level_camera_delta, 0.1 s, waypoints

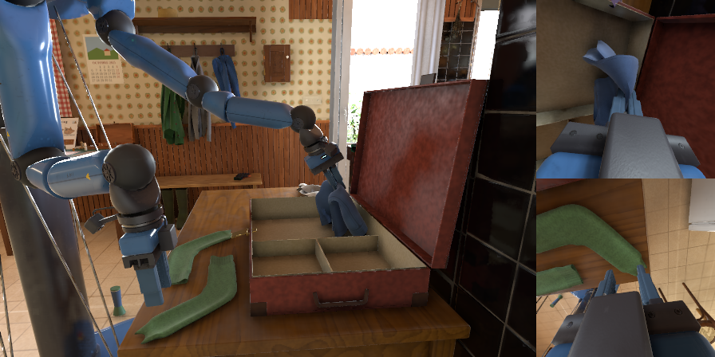R -202 315 462, 9 100 0, 6 0 -100, 40. L 200 238 830, 49 87 3, 87 -49 5, 8. Base. Camera 388, -1 24 97, 100 2 0

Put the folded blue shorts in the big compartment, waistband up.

R500500500500500499500 L488521499500500498499 B500500500
